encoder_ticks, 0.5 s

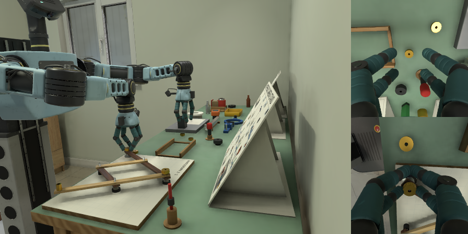R joints 83 16 -95 106 -99 85 -83, 362 20 36, 0 -1 -100, 99 -10 0, 0, tips 19 -4 131, 19 7 131, -19 17 130, -19 -16 130. L joints 78 47 -74 85 -99 96 114, 536 261 91, -1 0 -100, 21 98 0, 36, tips 19 26 131, 19 -26 131, -19 -26 131, -19 26 131. Torso joints 629. Base. Camera 743 -838 326, -22 96 -20, 98 21 -5
2990,2227,962,3259,922,3018,1107,0,19,-4,131,19,7,131,-19,17,130,-19,-16,130,2931,2582,1200,3015,922,3137,3347,36,19,26,131,19,-26,131,-19,-26,131,-19,26,131,629,0,0,2048

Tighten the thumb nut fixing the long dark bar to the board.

2978,2230,976,3246,917,3029,1378,0,19,7,126,19,-9,123,-19,2,125,-19,-2,125,2931,2583,1201,3016,923,3136,3347,36,19,26,131,19,-25,131,-19,-25,131,-19,26,132,630,0,0,2048
